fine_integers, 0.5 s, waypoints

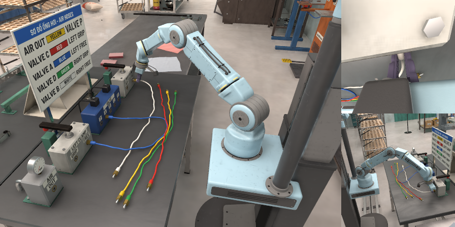R 621 -380 53, 25 0 -97, 0 -100 0, 13. Base. Camera 199 798 692, 16 -80 -58, -98 -20 0
62092,-37964,5261,31146,-16,3981,1254,0,0,0

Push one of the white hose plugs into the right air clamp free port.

64180,-37944,5294,31139,-64,4075,0,5,15,0
